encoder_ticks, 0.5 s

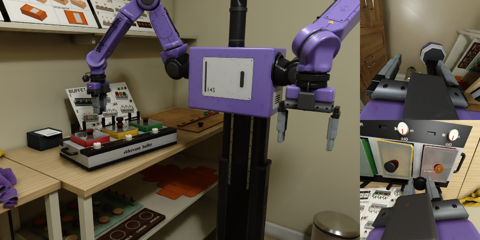R joints 164 13 -56 124 21 -44 -149, 265 -535 206, 0 1 -100, 99 10 0, 32. L joints 168 35 2 114 -21 -70 36, 443 340 270, 0 0 -100, 0 -100 0, 94. Torso joints 845. Base. Camera 1141 451 472, -82 -53 -24, -54 84 1
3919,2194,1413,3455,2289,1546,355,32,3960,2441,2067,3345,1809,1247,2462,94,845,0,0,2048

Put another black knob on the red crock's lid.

3927,2193,1407,3462,2287,1552,347,0,3970,2442,2063,3354,1808,1248,2464,94,845,61,0,2049
